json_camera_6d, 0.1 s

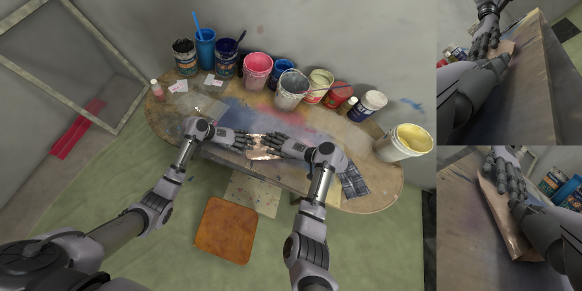R 266 45 780, -20 27 94, -76 -65 2, 30, tips 55 104 74, 30 145 96, 5 154 101, -20 145 97, -44 122 86. L 61 15 806, 33 42 84, -94 5 34, 30, tips 56 -104 74, 30 -144 97, 5 -154 101, -20 -145 97, -44 -122 85. Base. Camera 1197, 0 -42 -91
{"right": {"position": [0.266, 0.045, 0.780], "rotation": [-0.620, 0.710, -0.334, -0.758, -0.652, 0.020], "gripper": 0.030, "thumb": [0.055, 0.104, 0.074], "index": [0.030, 0.145, 0.096], "middle": [0.005, 0.154, 0.101], "ring": [-0.020, 0.145, 0.097], "little": [-0.044, 0.122, 0.086]}, "left": {"position": [0.061, 0.015, 0.806], "rotation": [-0.099, 0.905, -0.413, -0.939, 0.053, 0.341], "gripper": 0.030, "thumb": [0.056, -0.104, 0.074], "index": [0.030, -0.144, 0.097], "middle": [0.005, -0.154, 0.101], "ring": [-0.020, -0.145, 0.097], "little": [-0.044, -0.122, 0.085]}, "base": [0.000, 0.000, 0.000]}

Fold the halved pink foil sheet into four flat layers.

{"right": {"position": [0.265, 0.052, 0.791], "rotation": [-0.622, 0.710, -0.331, -0.756, -0.654, 0.019], "gripper": 0.030, "thumb": [0.055, 0.104, 0.075], "index": [0.030, 0.145, 0.096], "middle": [0.005, 0.153, 0.102], "ring": [-0.020, 0.145, 0.097], "little": [-0.044, 0.122, 0.085]}, "left": {"position": [0.056, 0.022, 0.815], "rotation": [-0.090, 0.901, -0.424, -0.958, 0.037, 0.284], "gripper": 0.015, "thumb": [0.056, -0.103, 0.074], "index": [0.029, -0.138, 0.103], "middle": [0.005, -0.137, 0.117], "ring": [-0.020, -0.142, 0.100], "little": [-0.044, -0.122, 0.085]}, "base": [0.000, 0.000, 0.000]}
